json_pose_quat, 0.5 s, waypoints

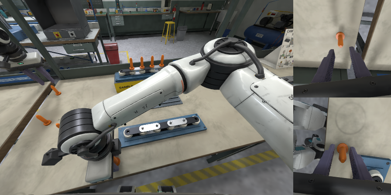R 229 117 23, 0 0 -100, 98 20 0, 38. L 610 580 101, 23 11 -97, -43 90 0, 38. Base. Camera 150 0 448, 69 0 -72, 0 -100 0
{"right": {"position": [0.229, 0.117, 0.023], "rotation": [0.001, -0.631, -0.776, -0.001], "gripper": 0.038}, "left": {"position": [0.610, 0.580, 0.101], "rotation": [0.127, -0.221, 0.967, 0.029], "gripper": 0.038}, "base": [0.000, 0.000, 0.000]}

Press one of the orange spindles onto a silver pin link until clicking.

{"right": {"rotation": [0.001, -0.630, -0.776, 0.000], "gripper": 0.006}}
